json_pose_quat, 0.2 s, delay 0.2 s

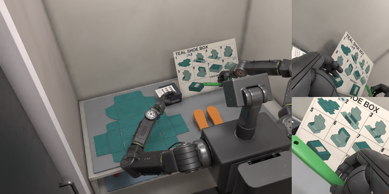R 628 -224 152, 1 27 -96, 100 0 1, 14, tips 13 26 104, 18 53 105, 4 53 104, -10 53 102, -23 50 92. L 582 76 184, 0 -100 0, -100 0 0, 54, tips 13 -6 104, 18 -72 105, 3 -72 105, -11 -73 102, -23 -74 91. Base. Camera -482 440 1203, 73 -13 -67, -26 -96 -9
{"right": {"position": [0.628, -0.224, 0.152], "rotation": [0.091, -0.699, -0.702, -0.101], "gripper": 0.014, "thumb": [0.013, 0.026, 0.104], "index": [0.018, 0.053, 0.105], "middle": [0.004, 0.053, 0.104], "ring": [-0.010, 0.053, 0.102], "little": [-0.023, 0.050, 0.092]}, "left": {"position": [0.582, 0.076, 0.184], "rotation": [0.500, 0.501, -0.498, 0.501], "gripper": 0.054, "thumb": [0.013, -0.006, 0.104], "index": [0.018, -0.072, 0.105], "middle": [0.003, -0.072, 0.105], "ring": [-0.011, -0.073, 0.102], "little": [-0.023, -0.074, 0.091]}, "base": [0.000, 0.000, 0.000]}

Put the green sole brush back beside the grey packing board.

{"right": {"position": [0.649, -0.263, 0.109], "rotation": [0.017, -0.705, -0.708, -0.038], "gripper": 0.001, "thumb": [0.014, 0.049, 0.095], "index": [0.018, 0.040, 0.100], "middle": [0.004, 0.047, 0.102], "ring": [-0.010, 0.048, 0.100]}, "left": {"gripper": 0.053, "index": [0.018, -0.073, 0.106], "little": [-0.023, -0.073, 0.092]}}
